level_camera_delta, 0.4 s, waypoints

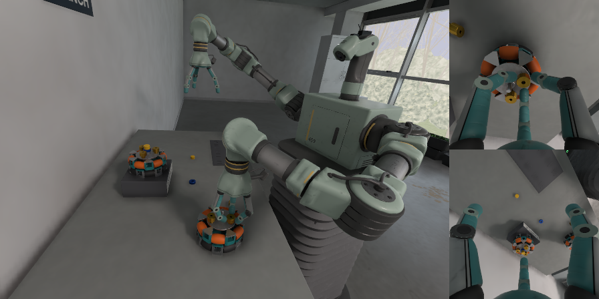R -101 148 977, 0 100 0, 41 0 -91, 142, tips 0 -82 147, 71 41 147, -71 41 147. L 47 413 474, 0 100 0, 81 0 -59, 29, tips 0 22 146, 20 -11 146, -19 -11 146. Base. Camera 513, 3 41 91, 100 -7 0

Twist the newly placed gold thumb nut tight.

R500500500500500500500 L500482499500499500499t500499500i500500500m500501500 B500500501
